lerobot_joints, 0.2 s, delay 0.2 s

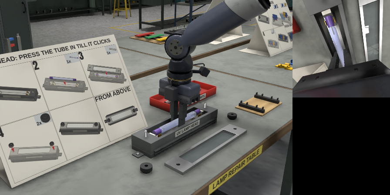R joints 21 44 80 0 55 -71, 519 -177 893, 0 0 -100, -76 65 0, 17. Torso joints 496. Base. Camera 548 700 1316, 7 -93 -37, -100 -7 0
{"j1.pos": 21.2, "j2.pos": 44.3, "j3.pos": 80.5, "j4.pos": 0.1, "j5.pos": 55.2, "j6.pos": -70.9, "grip.pos": 15, "t1.pos": 496.4, "forward.pos": 0.0, "left.pos": 0.0, "turn_left.pos": 0.0}

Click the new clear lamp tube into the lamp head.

{"j1.pos": 21.3, "j2.pos": 44.9, "j3.pos": 80.7, "j4.pos": 0.1, "j5.pos": 54.5, "j6.pos": -71.0, "grip.pos": 11, "t1.pos": 496.4, "forward.pos": 0.1, "left.pos": 0.0, "turn_left.pos": 0.0}
